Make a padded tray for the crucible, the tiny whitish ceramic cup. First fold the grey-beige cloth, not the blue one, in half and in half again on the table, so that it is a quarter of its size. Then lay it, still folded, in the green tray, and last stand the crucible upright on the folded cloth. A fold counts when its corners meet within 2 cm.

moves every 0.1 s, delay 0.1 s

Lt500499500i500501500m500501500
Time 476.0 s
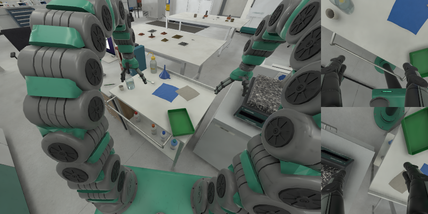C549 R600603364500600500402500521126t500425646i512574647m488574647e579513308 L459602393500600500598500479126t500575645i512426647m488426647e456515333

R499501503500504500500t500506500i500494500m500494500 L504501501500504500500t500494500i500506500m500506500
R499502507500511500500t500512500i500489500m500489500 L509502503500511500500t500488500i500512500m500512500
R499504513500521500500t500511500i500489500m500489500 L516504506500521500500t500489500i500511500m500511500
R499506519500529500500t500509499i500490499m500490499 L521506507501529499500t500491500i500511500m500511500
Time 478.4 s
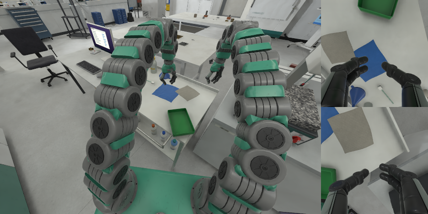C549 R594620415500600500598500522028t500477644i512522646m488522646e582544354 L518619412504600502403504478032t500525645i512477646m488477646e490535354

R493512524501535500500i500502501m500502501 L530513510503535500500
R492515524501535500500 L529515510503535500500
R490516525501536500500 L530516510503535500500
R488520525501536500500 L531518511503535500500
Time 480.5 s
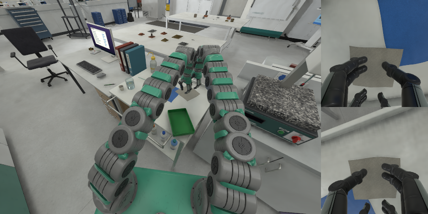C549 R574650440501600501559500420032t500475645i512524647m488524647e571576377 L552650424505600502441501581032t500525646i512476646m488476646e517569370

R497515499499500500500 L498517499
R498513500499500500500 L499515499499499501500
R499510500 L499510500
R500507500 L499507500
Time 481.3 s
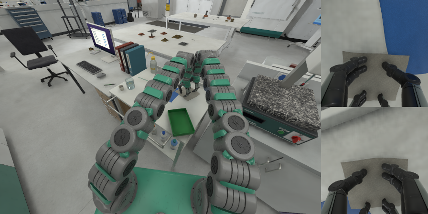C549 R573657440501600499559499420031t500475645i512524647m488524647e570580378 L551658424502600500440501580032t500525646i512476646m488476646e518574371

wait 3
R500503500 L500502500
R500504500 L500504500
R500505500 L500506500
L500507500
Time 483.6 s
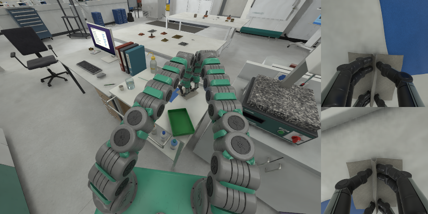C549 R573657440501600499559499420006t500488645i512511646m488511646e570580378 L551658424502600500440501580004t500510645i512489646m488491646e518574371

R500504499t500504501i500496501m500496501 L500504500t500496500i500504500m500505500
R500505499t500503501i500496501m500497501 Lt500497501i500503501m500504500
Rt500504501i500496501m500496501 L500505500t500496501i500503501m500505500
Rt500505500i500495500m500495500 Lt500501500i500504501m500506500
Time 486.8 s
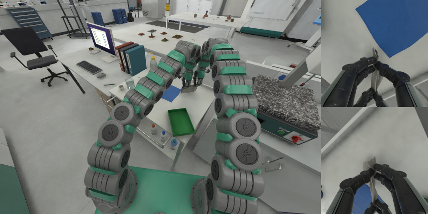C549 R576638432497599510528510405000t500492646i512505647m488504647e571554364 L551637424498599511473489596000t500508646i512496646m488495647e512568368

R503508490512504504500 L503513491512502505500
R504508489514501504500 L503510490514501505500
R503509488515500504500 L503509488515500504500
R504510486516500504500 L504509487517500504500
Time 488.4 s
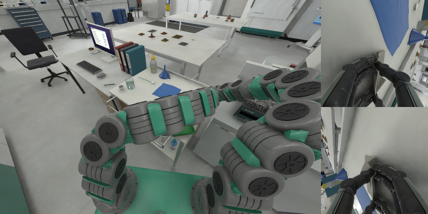C549 R580655415482571568517571432000t500492646i512505647m488505647e606561324 L555655408482571568482430569000t500508646i512495647m488495647e537573316

hold
Rt500509496i500493497m500494497 Lt500494497i500504498m500506498
R500500500t500500499i500502499m500503499 L500499500t500502499i500496499m500497499
R500499500t500486500i500515500m500516500 Lt500514500i500484500m500484500
Rt500479499i500520499m500520499 Lt500520500i500478500m500479500
Rt500481500i500519500m500519500 Lm500480500
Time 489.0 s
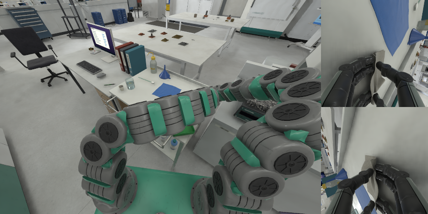C549 R580655415482571568517571431018t500481646i512516647m488516647e605560324 L555655408482571568482430569020t500520645i512483646m488484647e537572316

Li500489500
Ri500510501m500509501 Lt500504500i500492500m500492500
Ri500509501m500509501 Li500492501m500492501
Ri500510501m500509501 Li500492501m500492501
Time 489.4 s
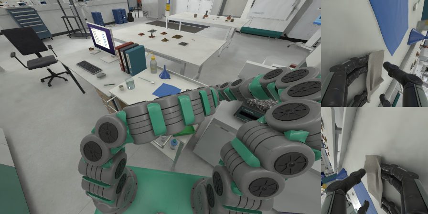C549 R580654415482571568517571431035t500471646i512523646m488523646e605560325 L555654408482571568482430569036t500529645i512476646m488476646e537572316

Ri500510501m500510501 Li500492501m500491501
Ri500510501 L500502499i500491501e503499500
R500502500i500510500m500510500 L500501499m500491501e503497500
R500501498499500500500i500511500 L500500498i500491501e503496499
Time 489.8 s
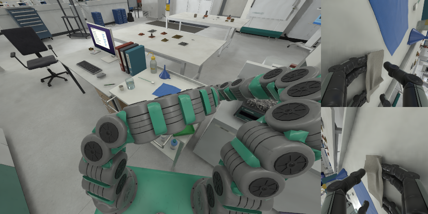C549 R580654415482571568517570431038t500471646i512526646m488526646e605559325 L555654408482571568482430569039t500529645i512473646m488473646e537571316

R502500492498500499500m500510501 L502499492498500500500m500492501
R503499486496500498500i500509501 L504498487496500499500
R504498483494500498500 L506497483494500498500i500494502m500494502
R504495484492500498500m500505501 L504491484491499497500
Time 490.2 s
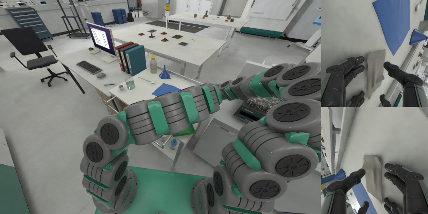C549 R581653410484575564519566427044t500471646i512532646m488532647e602554324 L556653403483575564481434573044t500529645i512468647m488468647e538566314

R503486490488499497500i500503501m500503501 L497475488483497494500i500498501m500498501e482461518
R502476495484499496500i500497501m500497500 L489459492475494490500i500503499m500503499e466449533
R500472500482499494500i500494500m500494500 L476453493474488487500i500505499m500505499e456446537
R498475502480498493500i500494499m500494499 L464456492477481485500i500505499m500505499e451451534
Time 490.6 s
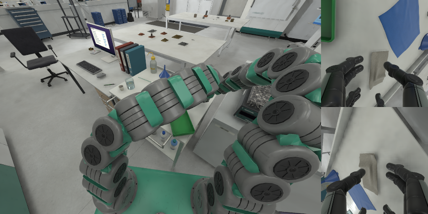C549 R583647406486585551522552418045t500471646i512534647m488533647e593544326 L553642399489590543471456585045t500529645i512468647m488468647e532554320

R496480505480496493500i500496499 L453465491480475487500
R494484506481494493500 L447470494483472489500
R492490506482491492500 L444477501486469491500i500501500
R492492507483489493500i500499500 L442483507490466493500
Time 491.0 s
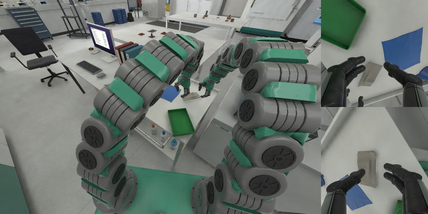C549 R581639408494597522533523409041t500471646i512529646m488528646e573538340 L531627396497599514432488573041t500529645i512471647m488471647e507534334

R492495507486486494500 L441488513492465495500
R492499508490483495500 L441492516494465497500
R492500508493481496500 L441495519496465498500
R492503506495480497500 L442497521497465498500
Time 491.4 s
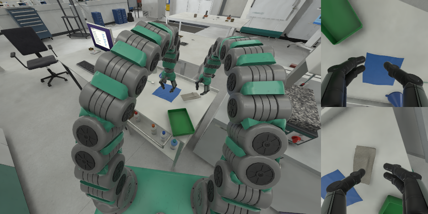C549 R577638410499600505555505416040t500471646i512528646m488528646e568542350 L508624402499600504405498532041t500529645i512472647m488471647e490531343

R493503506496479498500 L443498522498465498500
R493503505497479499500 L443499522499466499500
R493503506498480499500 L444500522499466500500
R493503506499480499500 L445500523500467500500
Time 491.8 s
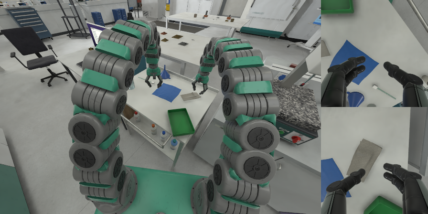C549 R574639412500600500577500436040t500471646i512528646m488528646e567545354 L484623411500600502402500483041t500529645i512472647m488471647e474531351

R493505505499479500500 L445501525500467500500
R493505504499479500500 L446502525501467500500
R493505505500479500500 L446504525501466500500
R493505505500479500500 L446502525501466500500
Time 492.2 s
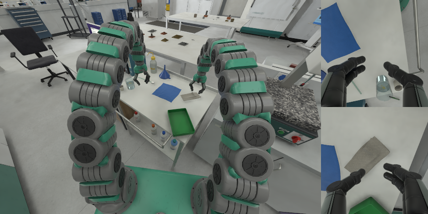C549 R571641415501600500593499462040t500471646i512528646m488528646e565547357 L461624422500600502421501439041t500529645i512472647m488471647e459535360

R494505504500480500500 L446502525501467500500
R493505504500480500500 L445504524501467500500
R493504505500479500500 L446503525502467499500
R494504505500479500500 L446503525502466499500
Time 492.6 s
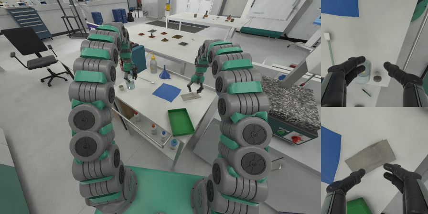C549 R569643417501600500600499491040t500471646i512528646m488528646e563550358 L439625432500600502459502409041t500529645i512472647m488471647e443541369

R494504505500479500500 L446503525501467500500
R494504505500480500500 L447503524501468500500
R494504504500483500500 L456504520501473500500
R496503503500488500500 L467502515502479500500
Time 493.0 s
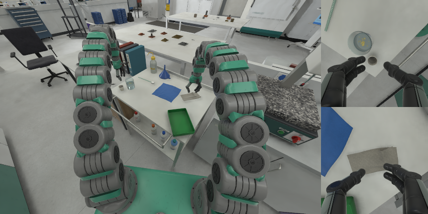C549 R566645418502600500599498517040t500471646i512528646m488528646e562551360 L419626441500600502499502400041t500529645i512472647m488471647e431550376

R498502502500493500500 L483502508501489500500
hold
hold
hold
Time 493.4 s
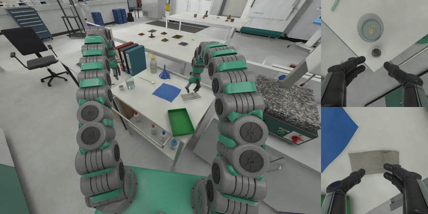C549 R566645419502600500597498525040t500471646i512528646m488528646e561552360 L413626444500600503513503401041t500529645i512472647m488471647e425555380

hold
L500500501
R500502501
R500508501
R500514501
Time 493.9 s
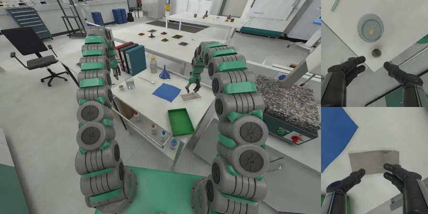C549 R566646419502600500597498525040t500471646i512528646m488528646e561553361 L413626444499600503512503401041t500529645i512472647m488471647e425556380

R500518502
R500519502
R500518501
R500514500
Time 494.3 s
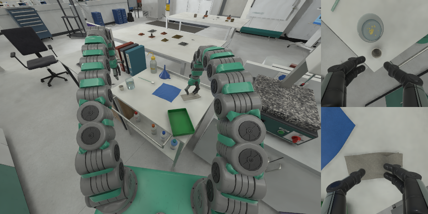C549 R566653420502600500597498525040t500471646i512528646m488528646e561557363 L413626444499600503512503401041t500529645i512472647m488471647e425555380

R500510500
R500507500
R500504500
R500502499
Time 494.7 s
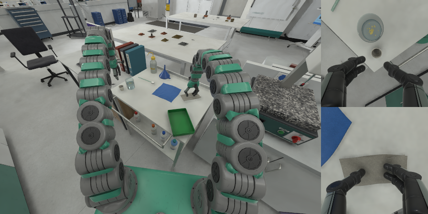C549 R566657420502600500597498525040t500471646i512528646m488528646e561559364 L413626444499600503512503401041t500529645i512472647m488471647e425556380

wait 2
R500501500
hold
R500502500
R500504500
R500505500
R500506500
hold
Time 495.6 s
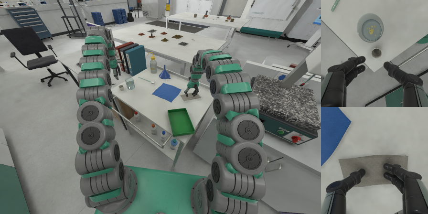C549 R566657420501600500597499525040t500471645i512528646m488528646e561559364 L413626444499600503512503401041t500529645i512472647m488471647e425556380

hold
Rt500505500i500496500m500496500
R500505500
Ri500496500m500496500
Rt500504500i500496500m500496500
Rt500504500m500496500
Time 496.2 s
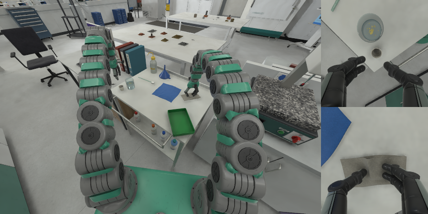C549 R566657420501600500597499525031t500475645i512524646m488524646e561559364 L413626444499600503512503401041t500529645i512472647m488471647e425556380

Rt500504501i500496501m500496501
Rt500504501i500496501m500496501
Rt500504501i500496501m500496501
Rt500505500i500495500m500495500
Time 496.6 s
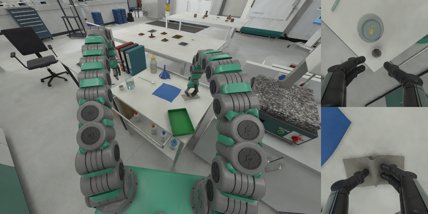C549 R566657420502600500597498525022t500480645i512520646m488520646e561559364 L413626444499600503512503401041t500529645i512472647m488471647e425556380

R500505499t500505500i500495500m500495500
Rt500505500i500495500m500495500
Rt500504500i500496500m500496500
Rt500504500i500496500m500496500
